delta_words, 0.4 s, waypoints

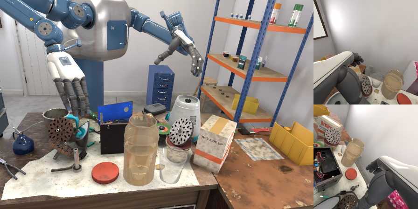R -292 386 772, 0 100 1, 71 1 -71, 136, tips 21 -16 175, 30 149 177, 6 149 178, -18 150 173, -40 147 146. L 104 252 936, -33 81 -49, -79 5 61, 136, tips 21 34 164, 30 -165 166, 6 -166 167, -18 -167 162, -40 -164 134. Camera 1436, 4 43 90, 100 -10 0

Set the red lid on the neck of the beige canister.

R right 78 down 129 near 49 tipnear 1 cw 8t500500500i500500500m500500500r500500500l500500500 L left 47 down 57 near 116 tipnear 24 cw 3 tipleft 14t500498501i500500501m501500500r500500500l500500500
